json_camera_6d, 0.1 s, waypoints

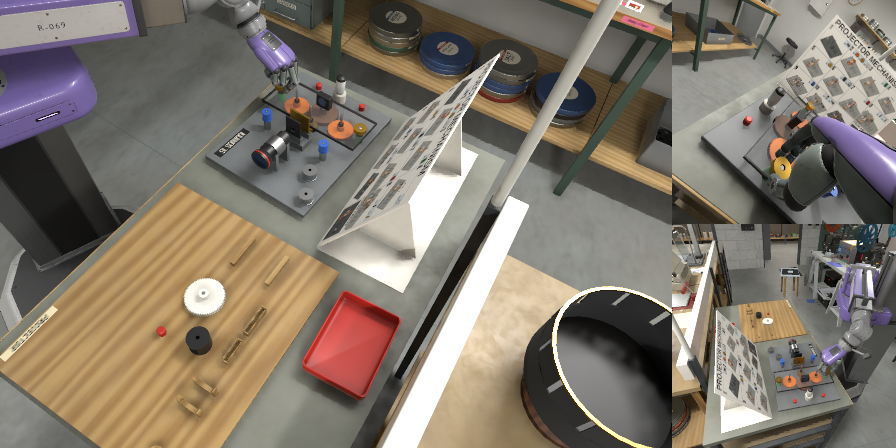R -129 -332 1151, -8 56 83, 88 43 -21, 22, tips 17 29 121, 23 66 122, 6 67 122, -9 31 76, -18 32 68. Base. Camera 842, 6 -56 -83
{"arm": {"position": [-0.129, -0.332, 1.151], "rotation": [0.473, -0.708, 0.524, 0.877, 0.431, -0.210], "gripper": 0.022, "thumb": [0.017, 0.029, 0.121], "index": [0.023, 0.066, 0.122], "middle": [0.006, 0.067, 0.122], "ring": [-0.009, 0.031, 0.076], "little": [-0.018, 0.032, 0.068]}, "base": [0.000, 0.000, 0.000]}

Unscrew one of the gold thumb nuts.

{"arm": {"position": [-0.129, -0.331, 1.149], "rotation": [-0.238, -0.815, 0.528, 0.969, -0.162, 0.186], "gripper": 0.006, "thumb": [0.017, 0.049, 0.113], "index": [0.022, 0.056, 0.120], "middle": [0.005, 0.054, 0.118], "ring": [-0.009, 0.029, 0.071], "little": [-0.016, 0.031, 0.062]}, "base": [0.000, 0.000, -0.001]}
